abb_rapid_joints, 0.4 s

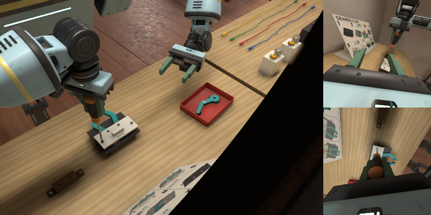R joints 116 12 -83 108 -87 96 153, 388 13 202, -1 -1 -100, -84 -54 1, 29. L joints -12 114 -13 122 -128 -57 15, 394 271 200, 42 -91 0, -91 -42 0, 66. Torso joints 417. Base. Camera 838 -115 688, -53 42 -74, 60 80 2
T_ROB_R: MoveAbsJ [116.3,12.1,-83.5,108.1,-86.8,96.4,153.3], vmax, fine, tool0;
T_ROB_R: g_MoveTo 28.8;
T_ROB_L: MoveAbsJ [-11.5,113.6,-13.4,121.9,-128.3,-56.9,14.8], vmax, fine, tool0;
T_ROB_L: g_MoveTo 66.0;
Set_torso [416.6];
Set_base [0.0,0.0,0.0];

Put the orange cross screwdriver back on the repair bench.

T_ROB_R: MoveAbsJ [116.8,12.3,-82.8,108.7,-86.6,96.5,154.4], vmax, fine, tool0;
T_ROB_R: g_MoveTo 0.0;
T_ROB_L: MoveAbsJ [-11.4,113.6,-13.6,122.0,-128.3,-57.0,14.6], vmax, fine, tool0;
